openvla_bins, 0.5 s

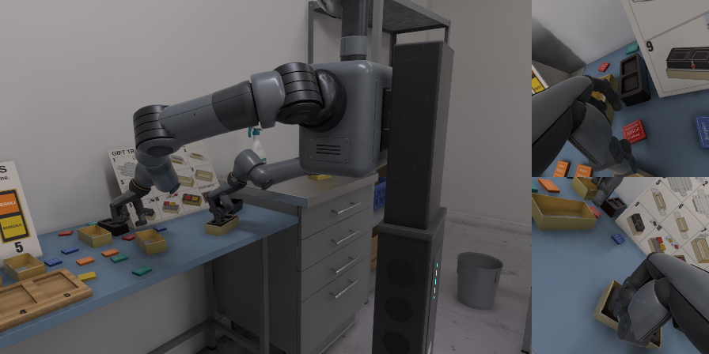R -154 140 1170, 0 98 21, -89 -10 44, 0, tips 24 43 81, 23 44 122, 6 44 75, -13 40 67. L -439 157 1143, 1 98 20, 97 3 -22, 27, tips 17 -16 108, 27 -76 109, 6 -44 75, -13 -40 67. Base. Camera 1229, -2 -98 -21

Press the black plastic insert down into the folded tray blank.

128 134 129 128 128 128 0 128 128 128 129 130 129 128 128 128 128 128 128 128 128 128 128 128 128 73 128 128 128 128 128 128 128 128 128 128 128 128 128 128 128
